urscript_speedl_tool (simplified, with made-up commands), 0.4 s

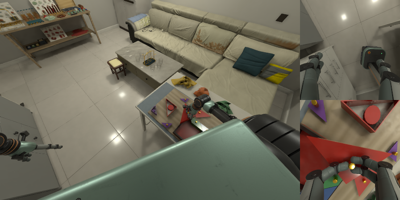R 313 748 367, -5 99 11, 12 -10 99, 2, tips 0 -10 128, 12 9 131, -12 8 130. L -574 605 69, 0 100 0, 94 0 34, 126, tips 0 75 145, 12 -74 147, -12 -74 147. Base. Head -20 56. Camera 1635, 0 83 56, 100 0 0

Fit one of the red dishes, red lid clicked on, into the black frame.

right: speedl(in_tool([-0.002, -0.187, -0.016, -0.04, -0.09, 0.81]), a=5)
right: rq_move(255)
right: set_thumb([0.000, 0.000, 0.000])
right: set_index([0.000, 0.000, 0.000])
right: set_middle([0.000, 0.000, 0.000])
left: speedl(in_tool([-0.001, -0.001, 0.000, 0.00, 0.00, 0.00]), a=5)
left: rq_move(0)
left: set_thumb([0.000, 0.000, 0.000])
left: set_index([0.000, 0.000, 0.000])
left: set_middle([0.000, 0.000, 0.000])
set_base([0.000, 0.000, 0.000])
set_head([0.00, 0.00])
